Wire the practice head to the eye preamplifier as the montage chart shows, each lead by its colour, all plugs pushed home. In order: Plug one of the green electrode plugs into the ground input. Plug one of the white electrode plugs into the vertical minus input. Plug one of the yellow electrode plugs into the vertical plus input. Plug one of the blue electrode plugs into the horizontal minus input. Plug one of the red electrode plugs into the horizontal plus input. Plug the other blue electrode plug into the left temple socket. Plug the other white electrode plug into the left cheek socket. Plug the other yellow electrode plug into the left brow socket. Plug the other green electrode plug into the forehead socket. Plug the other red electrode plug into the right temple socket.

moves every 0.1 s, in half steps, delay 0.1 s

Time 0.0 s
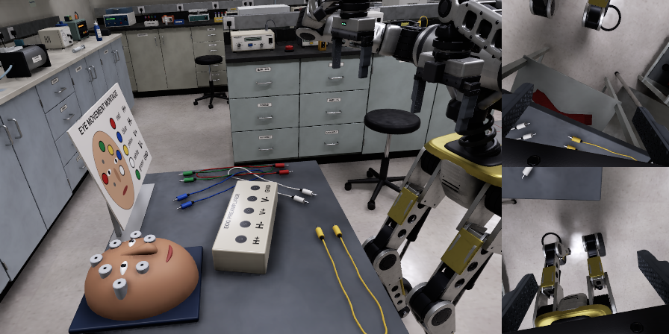C529 R558555473500600500468500595110e543532536 L592570421500600500533500405110e605536353

hold
B503500494
B511500482
B518500470
B518499469
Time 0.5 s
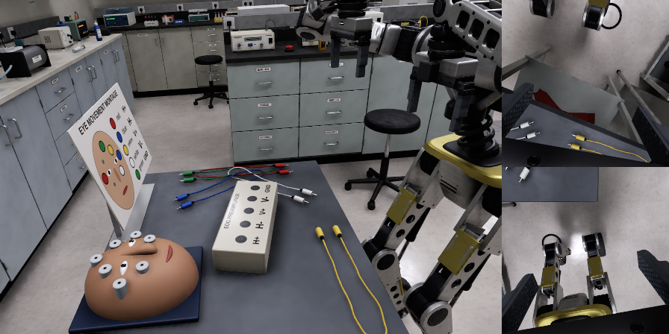C529 R555555476500600500472500596110e543532540 L586570422500600500528500404110e596536353

B511499480
hold
B500500499
B501501498
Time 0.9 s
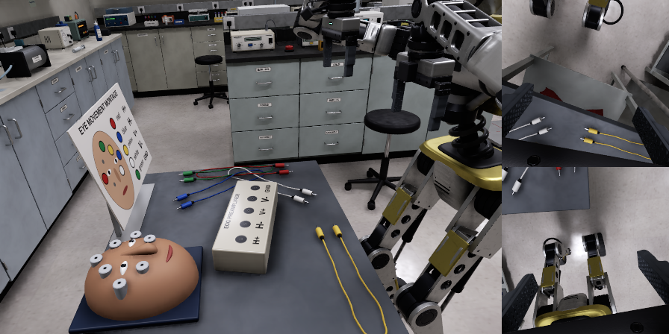C529 R552555479500600500476500597110e543532543 L582570423500600500524500403110e589536355

B503500495
B504500494
B504500492
B505500491
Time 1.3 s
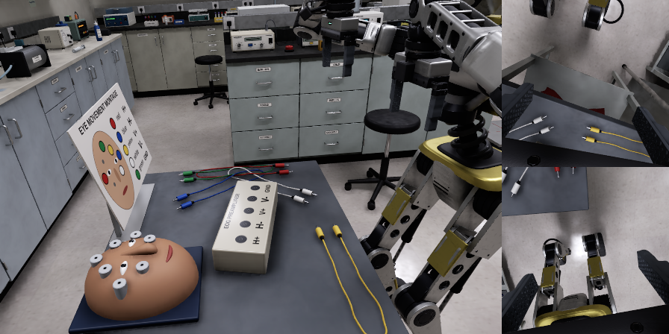C529 R551555479500600500477500597110e543532544 L580570424500600500523500403110e587536355

B506500489
B507500488
B508500487
B508500487
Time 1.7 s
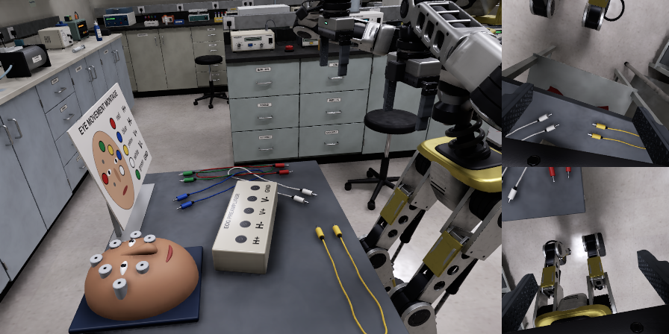C529 R549555482500600500481500598110e543532547 L575570425500600500519500402110e579536356

B508500486
B509500484
B510500483
B510500483
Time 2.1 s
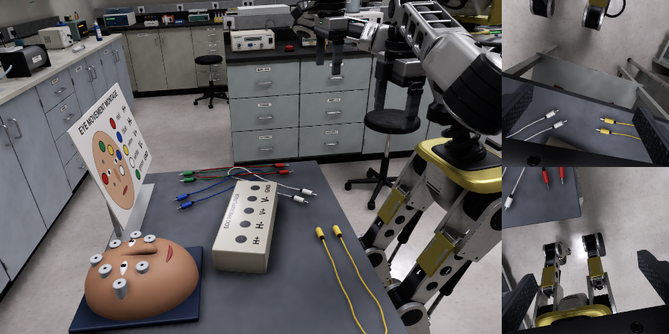C529 R546555485500600500485500599110e543532550 L570570427500600500515500401110e570536358

B510500483
B510499483
B510499482
B510500482
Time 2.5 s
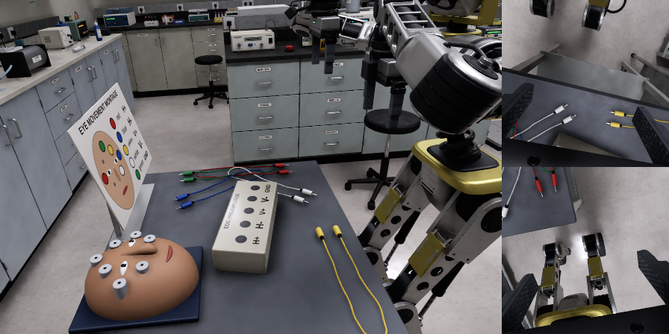C529 R543555488500600500490500599110e543532553 L564570430500600500510500401110e563536360

B510500482
B510500483
B510500483
B509500483
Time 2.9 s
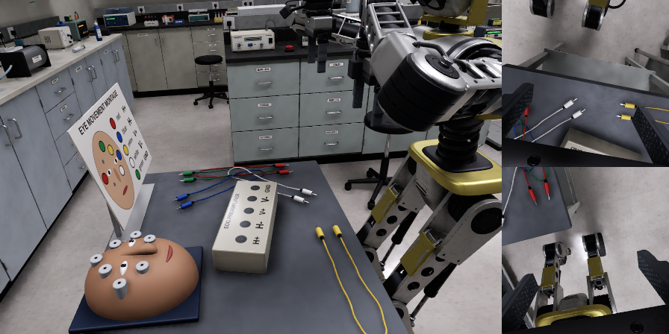C529 R540555493500600500496500600110e544532558 L558570433500600500504500400110e551536364

B509500484
B509500485
B508500486
B507500487
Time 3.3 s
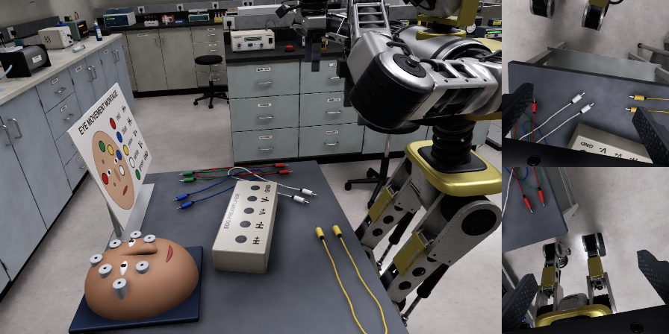C529 R538555496500600500501500600110e544532561 L552570436500600500500500400110e542536367

B507500488
B507500489
B506500490
B505500492
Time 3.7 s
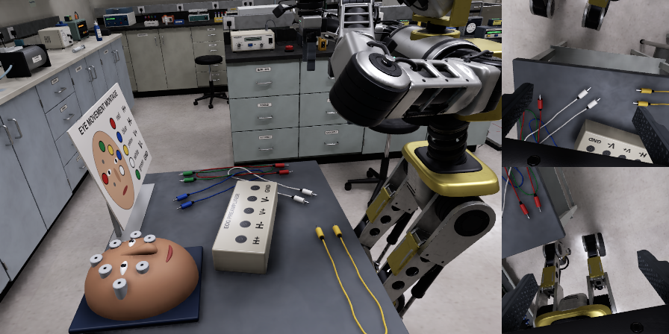C529 R536555499500600500504500600110e545532563 L549570438500600500496500400110e536536370

B504500493
B503500495
B502500496
hold
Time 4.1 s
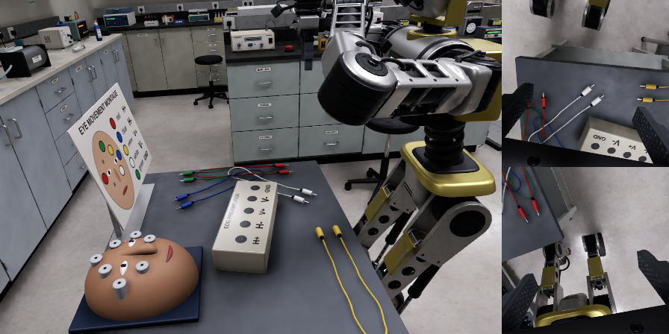C529 R535555500500600500506500600110e545532565 L547570439500600500495500400110e533536371

hold
hold
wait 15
L484498502500500503460e504488498
L466496507500500506460e508474497
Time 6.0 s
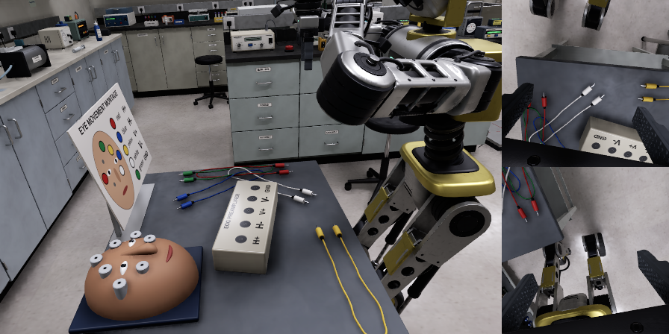C529 R535555501500600500506500600110e545532565 L546570439499600500494500400110e534535371

L448504511499498510460e508470494
L432514513500498514460e504484501
L414526515500498517462e496502507
L400534518501498520500
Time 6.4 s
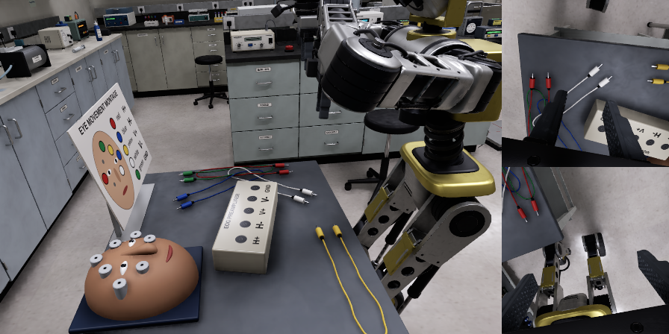C529 R535555501500600500506500600110e545532565 L534571442492600500496500400032e535531371

L389542521499498521500
L385546526501498523500
L385546526501496523500
L385546526502496524500
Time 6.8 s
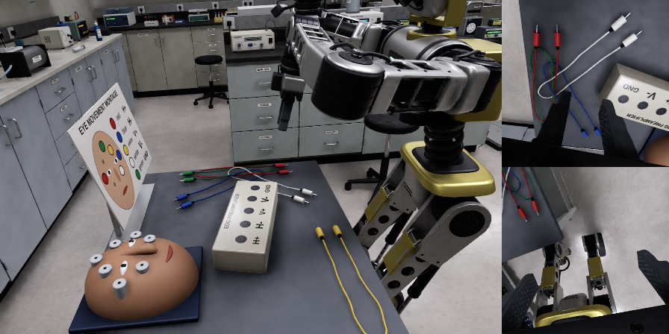C529 R535555501500600500506500600110e545532565 L507582447475597499498499400032e530537376

L382546526502498524500
L382546526502498524500
L383546527501498525500
L386548527501498525500
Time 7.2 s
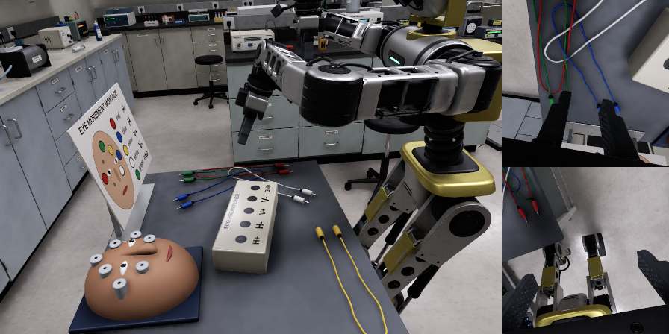C529 R535555501500600500506500600110e545532565 L482592452459591499500499400032e526543384

L396552525501498523500
L409556521502498521500
L430552513503498517500
L451548508502500513500
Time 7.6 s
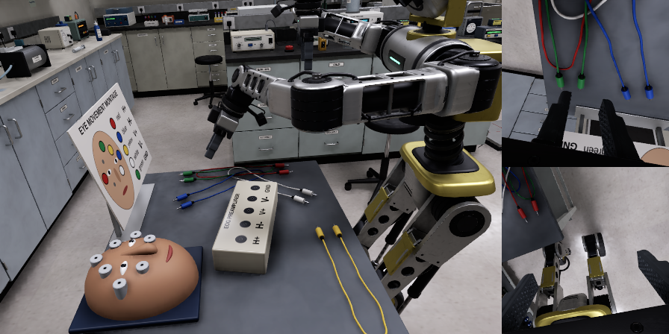C529 R535555501500600500506500600110e545532565 L462603456447585498502499400032e524550393

L468540505502500510500
L480534503
L490520502500500503500
hold
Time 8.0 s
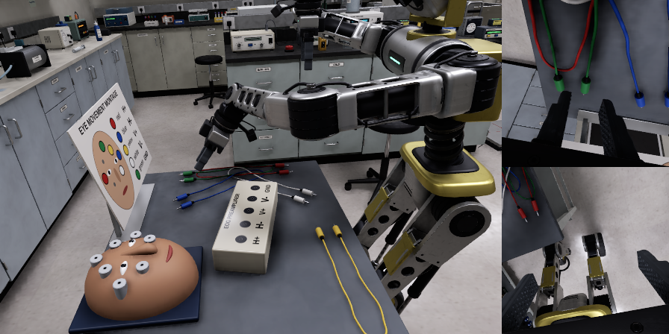C529 R535555501500600500506500600110e545532565 L457610457443582498502500400032e524554396

hold
hold
L486518500503492500493
L475534501503486500500
L475536501500486500500
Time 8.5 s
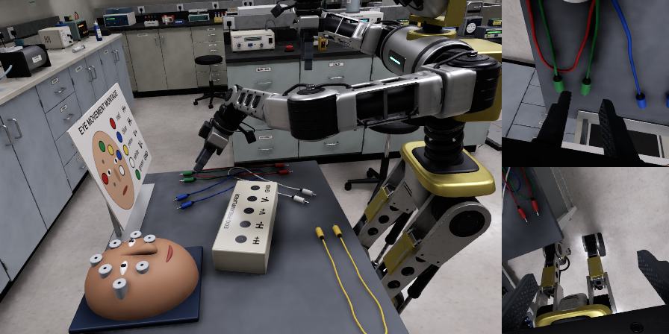C529 R535555500500600500506500600110e545532565 L455612457443582497506501400025e523556399

L480528501500490500500
L486524500500494500500
L489520500
L492516500
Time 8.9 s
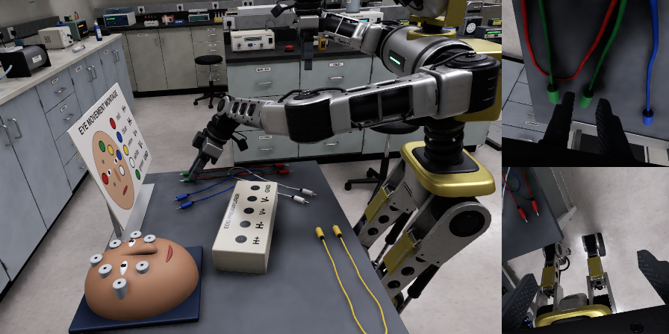C529 R535555501500600500506500600110e545532565 L451618457443582493513501401025e523559403

L494512497
L497506500
L499502499500500500475
hold
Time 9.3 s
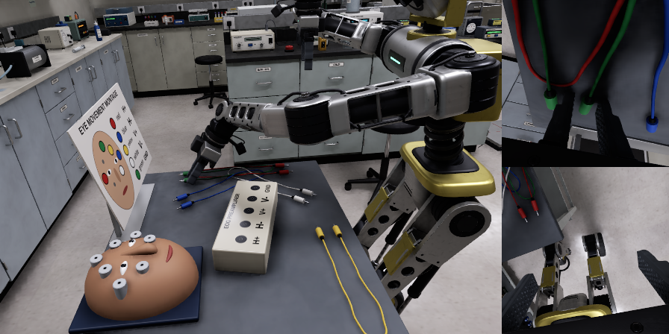C529 R535555501500600500506500600110e545532565 L450620457443582493513500401025e523559404

hold
hold
hold
hold
L501484501504500498500
